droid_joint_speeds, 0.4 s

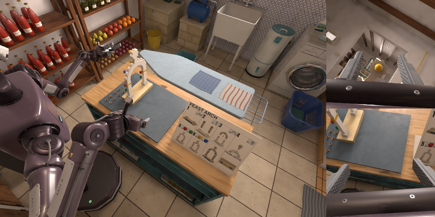R joints 59 105 -21 138 -61 25 -67, 412 -253 372, 58 41 -71, 57 -82 0, 110. L joints 15 22 23 93 -53 35 -108, 591 287 368, 56 -61 56, -82 -29 50, 60. Torso joints 780. Base. Camera 253 -610 968, 39 44 -81, 80 -60 6

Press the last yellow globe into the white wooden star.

done
